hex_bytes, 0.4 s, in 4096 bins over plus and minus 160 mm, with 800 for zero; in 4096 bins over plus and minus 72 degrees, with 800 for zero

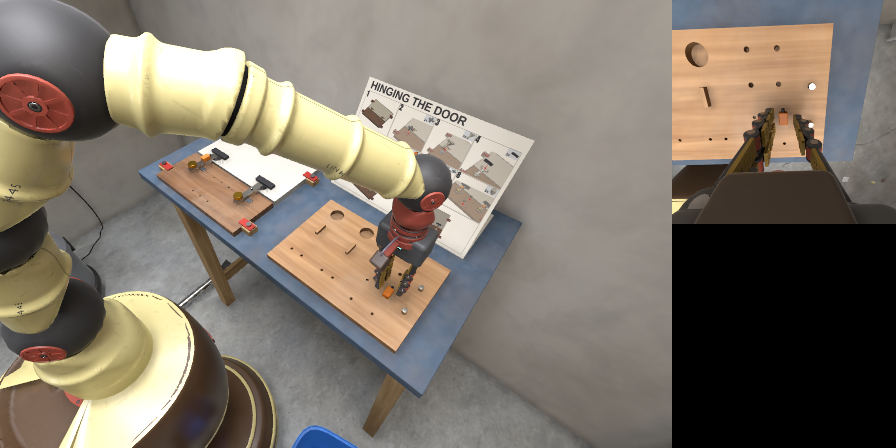R 131 596 358, 0 100 0, 78 0 -62, 30. Base. Camera 642, 2 76 65, 100 -2 0

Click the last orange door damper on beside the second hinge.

7FB7E7800800800800C52800800800
